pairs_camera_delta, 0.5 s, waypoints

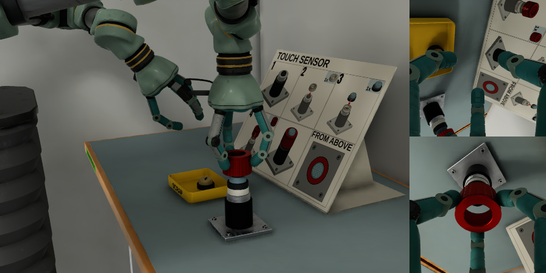R 56 37 913, 4 97 26, 70 -21 68, 45, tips 0 -30 146, 27 16 146, -26 15 146. L -32 -49 1139, 62 69 37, 30 -65 70, 53, tips 0 35 147, 30 -18 147, -30 -17 147. Base. Camera 409, -4 -96 -26

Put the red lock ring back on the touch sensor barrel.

R: position x=+1 y=+12 z=+2 rotation rx=+0.1 ry=+0.1 rz=-0.1 grip=-15 thumb thumb_x=+0 thumb_y=+19 thumb_z=-7 index index_x=-28 index_y=-16 index_z=-16 middle middle_x=+28 middle_y=-13 middle_z=-14 | L: position x=+0 y=+0 z=+1 rotation rx=+0.1 ry=-0.1 rz=-0.1 grip=-1 thumb thumb_x=+0 thumb_y=+0 thumb_z=+0 index index_x=-1 index_y=+1 index_z=+0 middle middle_x=+0 middle_y=+0 middle_z=+0 | base forward=+0 left=+0 turn_left=+0.0
